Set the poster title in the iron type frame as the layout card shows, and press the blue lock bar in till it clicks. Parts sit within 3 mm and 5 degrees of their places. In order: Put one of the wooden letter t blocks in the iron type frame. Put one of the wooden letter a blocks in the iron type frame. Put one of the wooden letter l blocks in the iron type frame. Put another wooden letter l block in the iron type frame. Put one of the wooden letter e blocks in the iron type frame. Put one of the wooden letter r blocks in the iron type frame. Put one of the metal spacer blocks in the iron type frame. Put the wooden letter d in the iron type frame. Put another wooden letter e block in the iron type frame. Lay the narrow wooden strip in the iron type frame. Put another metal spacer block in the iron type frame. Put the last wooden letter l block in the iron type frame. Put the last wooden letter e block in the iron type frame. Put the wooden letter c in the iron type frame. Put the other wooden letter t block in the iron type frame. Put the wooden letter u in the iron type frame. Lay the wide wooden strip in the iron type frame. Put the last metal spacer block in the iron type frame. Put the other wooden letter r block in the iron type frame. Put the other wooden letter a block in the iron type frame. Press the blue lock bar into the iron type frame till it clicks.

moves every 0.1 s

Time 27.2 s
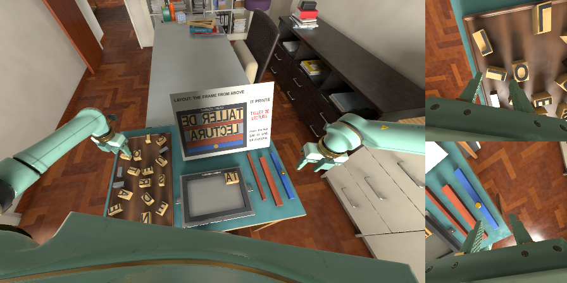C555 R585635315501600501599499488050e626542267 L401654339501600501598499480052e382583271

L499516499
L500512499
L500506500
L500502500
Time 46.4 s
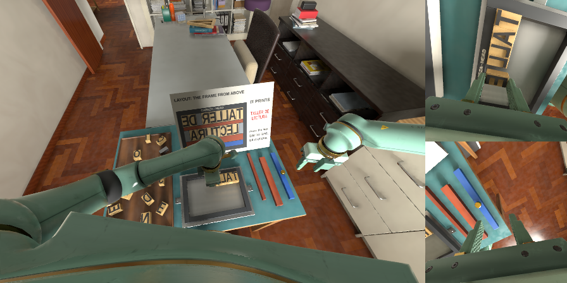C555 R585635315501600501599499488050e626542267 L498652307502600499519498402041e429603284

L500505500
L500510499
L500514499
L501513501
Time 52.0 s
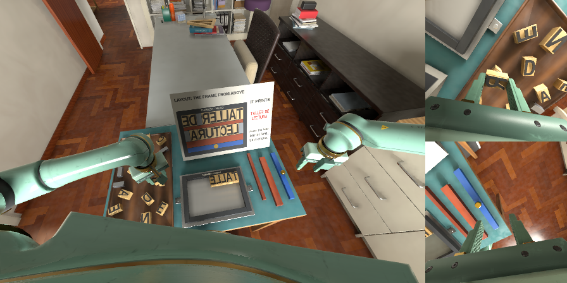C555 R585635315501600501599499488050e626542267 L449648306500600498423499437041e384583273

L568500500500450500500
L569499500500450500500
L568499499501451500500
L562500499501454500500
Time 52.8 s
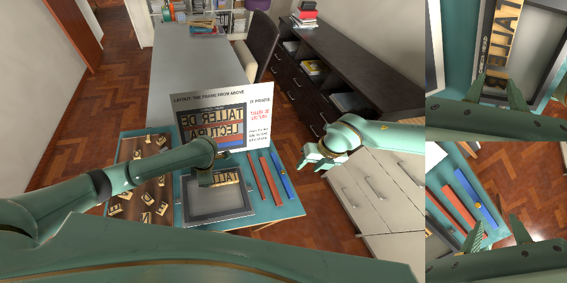C555 R585635315501600501599499488050e625542267 L492651306501600499517498401041e423601284

L501504501
L500502500
hold
hold
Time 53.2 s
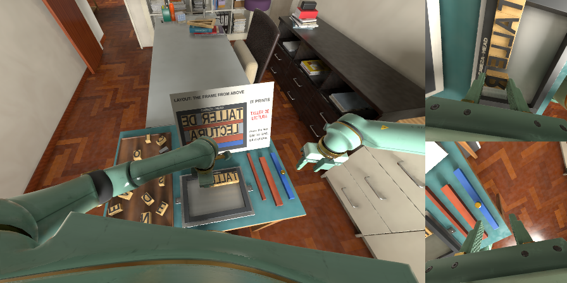C555 R585635315501600501599499488050e626542267 L493652306502600499518498402041e424602284

hold
L500502500
L500505500
L500510500
L500514500
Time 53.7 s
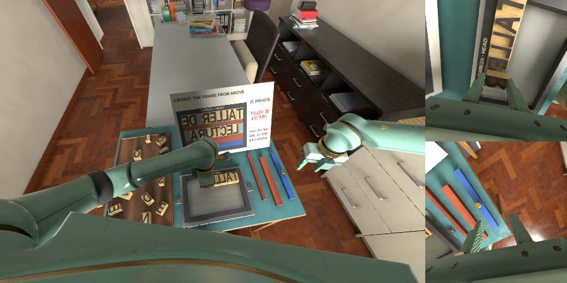C555 R585635315501600501599499488050e626542267 L493654306501600499518498402041e424602283

L501513501
L502508502501499500500
L502504503
L502501502
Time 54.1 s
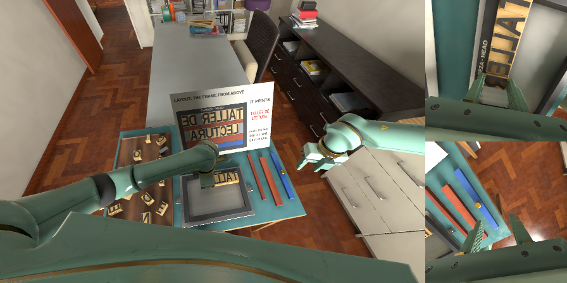C555 R585635315501600501599499488050e626542267 L494659307501600499519499402041e425603282

hold
hold
hold
L500500500500500500515
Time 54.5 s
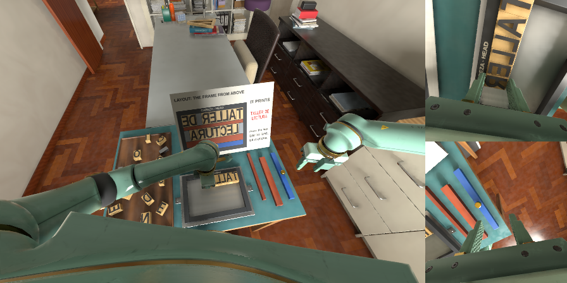C555 R585635315501600501599499488050e626542267 L494658307501600499519499402042e425603283

L500500500500500500508
hold
hold
L500497499
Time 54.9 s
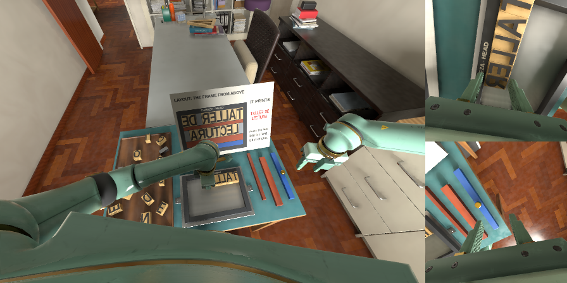C555 R585635315501600501599499488050e626542267 L494659307501600499519499402049e426603283

L500493499
L497488499500498500500
L493483499500494500500
L483483500500486500500
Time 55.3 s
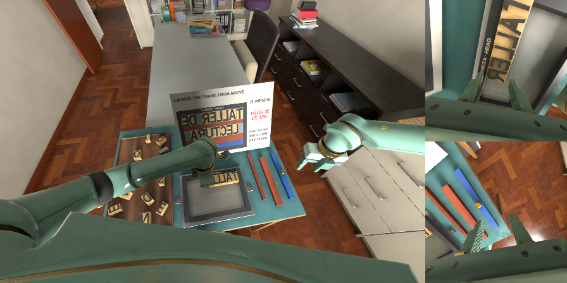C555 R585635315501600501599499488050e625542267 L492653307502600500524499403049e424602283

L470489502500476500500
L456495512499470500500
L446499529499469500500
L440500545500475500480e467486498
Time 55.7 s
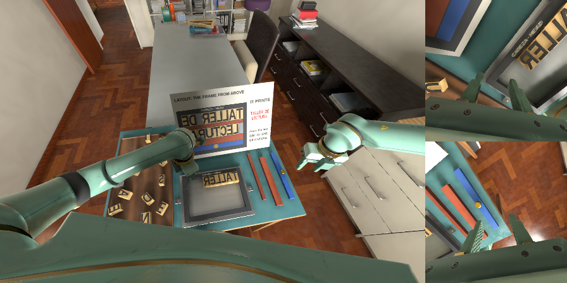C555 R585635315501600501599499488050e626542267 L474651316502600500561499421049e411599282

L438500556500486500500e473484503
L438500561500494500500
L442499560
L454500547
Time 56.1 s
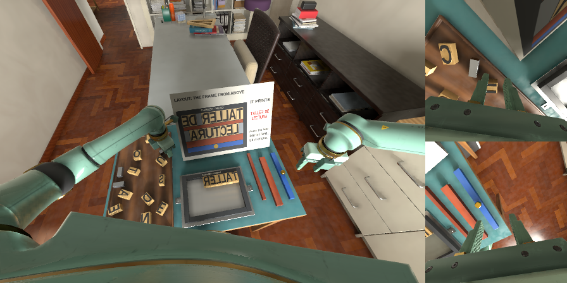C555 R585635315501600501599499488050e626542267 L449651340502600499569498427029e402592284

L470501531
L485502516
L494501506
hold
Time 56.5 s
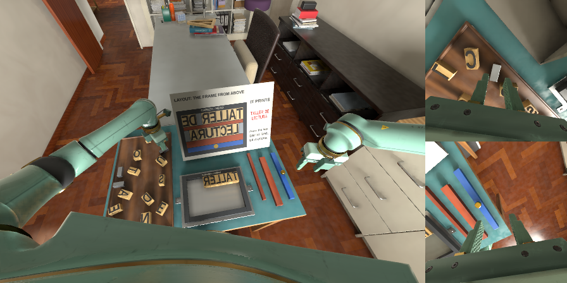C555 R585635315501600501599499488050e626542267 L443652346502600500568498427029e402590287

hold
hold
L500504500
L500508501
